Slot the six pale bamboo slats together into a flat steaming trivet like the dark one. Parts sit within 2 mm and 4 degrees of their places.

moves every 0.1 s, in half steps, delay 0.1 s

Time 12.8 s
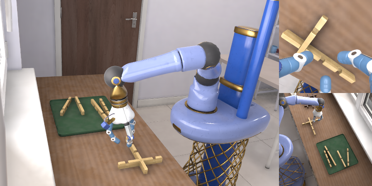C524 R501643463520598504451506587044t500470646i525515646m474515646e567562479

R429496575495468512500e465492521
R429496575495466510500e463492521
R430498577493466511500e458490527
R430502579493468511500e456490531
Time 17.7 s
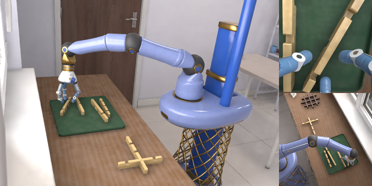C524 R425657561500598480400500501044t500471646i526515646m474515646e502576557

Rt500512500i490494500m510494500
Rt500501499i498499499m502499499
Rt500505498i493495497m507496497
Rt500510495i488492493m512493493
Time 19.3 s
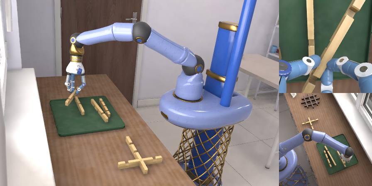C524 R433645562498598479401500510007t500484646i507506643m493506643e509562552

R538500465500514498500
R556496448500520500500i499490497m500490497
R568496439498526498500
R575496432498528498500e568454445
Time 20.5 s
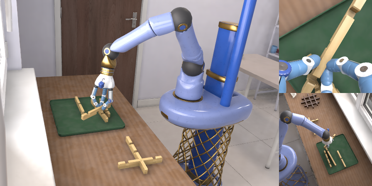C524 R474644525488597480420503560007t500483646i506506643m493507643e549540528

R577498428500528498500
R575498430500528496500e581496478
R577498428498528496500e583502478
R577500428498528498500
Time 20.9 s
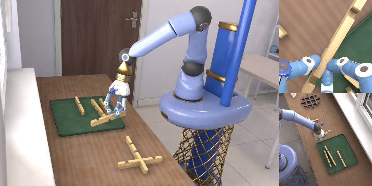C524 R491643509485597482435504576007t500484646i506507643m493507642e567537524

R577502428498528500500
R579504428498530500500
R575508432498528500500
R558522448498522500500e559530480
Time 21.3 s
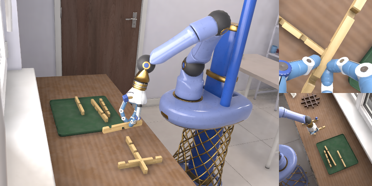C524 R508644493481597484453505588007t500484646i506507643m493507642e586539520

R538538465498514498500e534532475
R517540485498506498500e509522481
R506532498e495510488
R500518502e494504494
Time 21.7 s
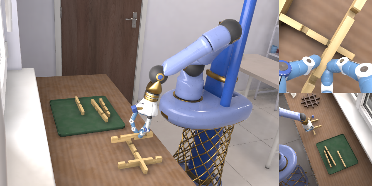C524 R517651485480597486464506593007t500484646i506507642m494507642e594546516

Re496500500
hold
hold
R498500502498500502500
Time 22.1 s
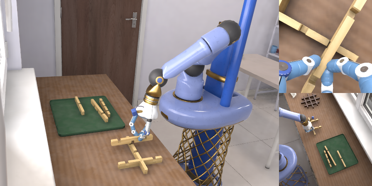C524 R517653485480597485464507593007t500484646i506507642m494507642e593546515

hold
R498500502496498502500
R498502502496498502500
R498504504496498502500
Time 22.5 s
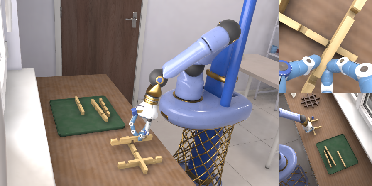C524 R516653485479596484463508593007t500484646i506507642m494507642e593545516

R498508502
R498514502
R500518500
R500520502
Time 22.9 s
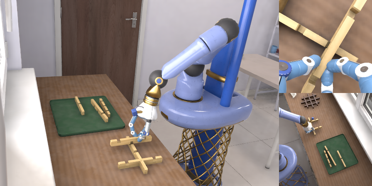C524 R516655486478596482462509592007t500484646i506507642m494507642e591545516

R500518502
R500510500
hold
hold
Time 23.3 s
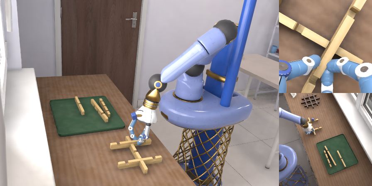C524 R516659486478596482462509592007t500484646i506507642m494507642e590546514

hold
R500508500
R498514500t500512494i494493496m506493496
Rt500508496i498495498m502496498
Rt500501499i506500502m495500502
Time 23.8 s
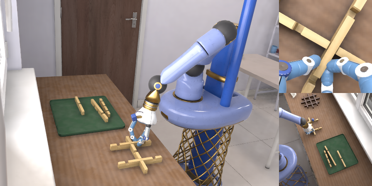C524 R516661486478596482462509592007t500484646i506507642m494507642e589547514

Rt500496500i511503504m489503504
Ri512503504m488503504
Rt500497501i511503504m489503504
Rm496502502
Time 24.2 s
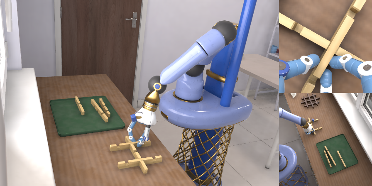C524 R516661486478596482462509592019t500481646i514509646m485509645e589547514

R504500502i503501500m499501500
R506498502
R508496503i499500499
R508494503t500498500i501501500m498501500
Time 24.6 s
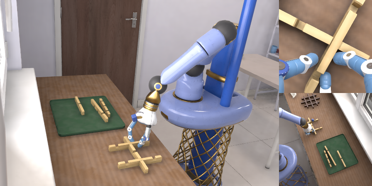C524 R517661486478596482462509592027t500479647i520510647m481511647e589547514

R506478502t500497499i502502500
R500456502i501501500
R493434509500494500500t500493500i505504500m494503500
R481424517502486500500t500497500i502501500m498501500
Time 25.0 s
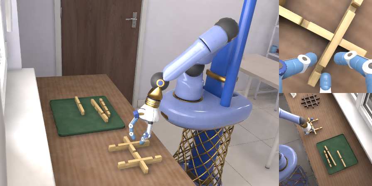C524 R518655486478596482462509592031t500477646i521512647m480512647e591544517

R462444535502476500500t500493500i506504500m494504500e474466530
R443472548502468500500i505503500m495503500
R434492555504464500500
R434498555504462500500
